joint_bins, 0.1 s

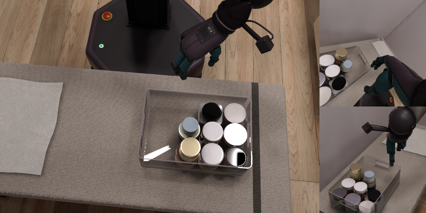R joints -25 29 24 108 130 -70 -42, 419 193 731, 0 0 -100, 47 -88 0, 62, tips 15 8 125, 23 85 125, 6 85 126, -10 40 67, -21 39 60. Torso joints 462. Camera 822 147 1432, -38 -5 -92, -10 100 -1

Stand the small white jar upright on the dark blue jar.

done
